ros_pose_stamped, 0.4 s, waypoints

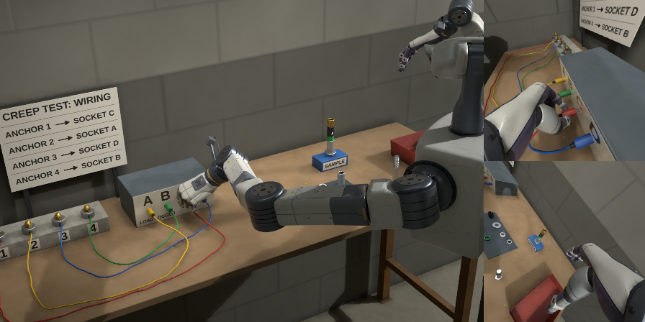R 367 -459 360, 0 0 -100, 100 0 0, 96, tips 15 -12 123, 21 106 124, 4 106 125, -13 107 122, -28 104 102. L 789 189 56, 45 -20 -87, -41 -91 0, 1, tips 14 -36 124, 16 -60 124, 7 -44 63, -10 -42 57, -22 -42 51. Base. Camera -395 1374 1022, 56 -69 -45, -79 -61 -4
right_pose: {position: {x: 0.3665, y: -0.4586, z: 0.3599}, orientation: {x: 0.707, y: 0.707, z: 0.000, w: 0.001}}
right_gripper: {position: 0.0960}
right_thumb: {thumb_x: 0.0149, thumb_y: -0.0120, thumb_z: 0.1231}
right_index: {index_x: 0.0211, index_y: 0.1057, index_z: 0.1242}
right_middle: {middle_x: 0.0039, middle_y: 0.1062, middle_z: 0.1253}
right_ring: {ring_x: -0.0125, ring_y: 0.1067, ring_z: 0.1216}
right_little: {little_x: -0.0281, little_y: 0.1044, little_z: 0.1022}
left_pose: {position: {x: 0.7891, y: 0.1886, z: 0.0558}, orientation: {x: 0.945, y: -0.202, z: 0.251, w: 0.054}}
left_gripper: {position: 0.0012}
left_thumb: {thumb_x: 0.0135, thumb_y: -0.0358, thumb_z: 0.1238}
left_index: {index_x: 0.0157, index_y: -0.0596, index_z: 0.1245}
left_middle: {middle_x: 0.0067, middle_y: -0.0445, middle_z: 0.0632}
left_ring: {ring_x: -0.0101, ring_y: -0.0417, ring_z: 0.0565}
left_little: {little_x: -0.0217, little_y: -0.0416, little_z: 0.0515}
base: {forward: 0.0000, left: 0.0000, turn_left: 0.000}

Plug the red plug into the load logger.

right_pose: {position: {x: 0.3681, y: -0.4592, z: 0.3591}, orientation: {x: 0.707, y: 0.707, z: 0.000, w: 0.000}}
left_pose: {position: {x: 0.8052, y: 0.1800, z: 0.0553}, orientation: {x: 0.944, y: -0.204, z: 0.254, w: 0.055}}
left_gripper: {position: 0.0000}
left_thumb: {thumb_x: 0.0200, thumb_y: -0.0706, thumb_z: 0.1059}
left_index: {index_x: 0.0227, index_y: -0.0276, index_z: 0.1066}
left_middle: {middle_x: 0.0067, middle_y: -0.0445, middle_z: 0.0630}
left_ring: {ring_x: -0.0101, ring_y: -0.0437, ring_z: 0.0555}
left_little: {little_x: -0.0214, little_y: -0.0416, little_z: 0.0513}
